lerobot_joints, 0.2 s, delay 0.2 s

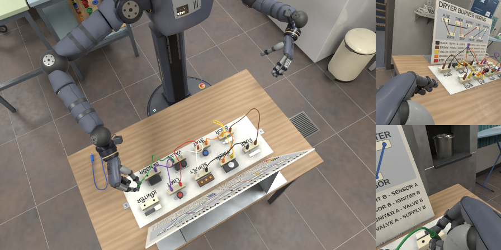R joints 18 78 -41 89 36 -14 105, 580 -496 109, 53 49 -69, 70 -72 3, 0, tips 14 36 125, 16 59 126, 7 44 68, -10 41 61, -22 41 54. L joints -12 33 18 114 93 -73 2, 399 237 140, -16 -79 -59, -96 25 -9, 96, tips 15 12 123, 21 -106 124, 4 -106 125, -13 -107 122, -28 -104 102. Torso joints 764. Camera 941 -442 1131, -42 20 -89, 51 86 -4
{"right_j1.pos": 18.2, "right_j2.pos": 77.7, "right_j3.pos": -41.0, "right_j4.pos": 89.5, "right_j5.pos": 36.2, "right_j6.pos": -13.9, "right_j7.pos": 105.1, "right_grip.pos": 0, "right_thumb_x.pos": 13.7, "right_thumb_y.pos": 36.4, "right_thumb_z.pos": 124.8, "right_index_x.pos": 16.2, "right_index_y.pos": 59.2, "right_index_z.pos": 125.7, "right_middle_x.pos": 6.8, "right_middle_y.pos": 44.3, "right_middle_z.pos": 67.8, "right_ring_x.pos": -9.6, "right_ring_y.pos": 41.1, "right_ring_z.pos": 60.6, "right_little_x.pos": -21.5, "right_little_y.pos": 40.8, "right_little_z.pos": 54.2, "left_j1.pos": -11.9, "left_j2.pos": 33.3, "left_j3.pos": 17.9, "left_j4.pos": 114.4, "left_j5.pos": 92.9, "left_j6.pos": -72.7, "left_j7.pos": 2.4, "left_grip.pos": 100, "left_thumb_x.pos": 15.0, "left_thumb_y.pos": 12.0, "left_thumb_z.pos": 123.1, "left_index_x.pos": 21.1, "left_index_y.pos": -105.7, "left_index_z.pos": 124.2, "left_middle_x.pos": 4.0, "left_middle_y.pos": -106.2, "left_middle_z.pos": 125.3, "left_ring_x.pos": -12.5, "left_ring_y.pos": -106.9, "left_ring_z.pos": 121.5, "left_little_x.pos": -28.1, "left_little_y.pos": -104.4, "left_little_z.pos": 102.2, "t1.pos": 763.5}

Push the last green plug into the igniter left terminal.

{"right_j1.pos": 17.5, "right_j2.pos": 77.0, "right_j3.pos": -39.8, "right_j4.pos": 89.5, "right_j5.pos": 35.0, "right_j6.pos": -14.9, "right_j7.pos": 106.3, "right_grip.pos": 1, "right_thumb_x.pos": 15.2, "right_thumb_y.pos": 41.9, "right_thumb_z.pos": 123.5, "right_index_x.pos": 16.8, "right_index_y.pos": 53.8, "right_index_z.pos": 124.4, "right_middle_x.pos": 6.8, "right_middle_y.pos": 44.4, "right_middle_z.pos": 67.8, "right_ring_x.pos": -9.6, "right_ring_y.pos": 41.2, "right_ring_z.pos": 60.7, "right_little_x.pos": -21.3, "right_little_y.pos": 40.8, "right_little_z.pos": 54.2, "left_j1.pos": -11.9, "left_j2.pos": 33.3, "left_j3.pos": 17.9, "left_j4.pos": 114.5, "left_j5.pos": 92.9, "left_j6.pos": -72.7, "left_j7.pos": 2.4, "left_grip.pos": 100, "left_thumb_x.pos": 15.0, "left_thumb_y.pos": 12.0, "left_thumb_z.pos": 123.1, "left_index_x.pos": 21.1, "left_index_y.pos": -105.6, "left_index_z.pos": 124.2, "left_middle_x.pos": 4.0, "left_middle_y.pos": -106.2, "left_middle_z.pos": 125.3, "left_ring_x.pos": -12.6, "left_ring_y.pos": -106.9, "left_ring_z.pos": 121.5, "left_little_x.pos": -28.2, "left_little_y.pos": -104.4, "left_little_z.pos": 102.2, "t1.pos": 763.4}
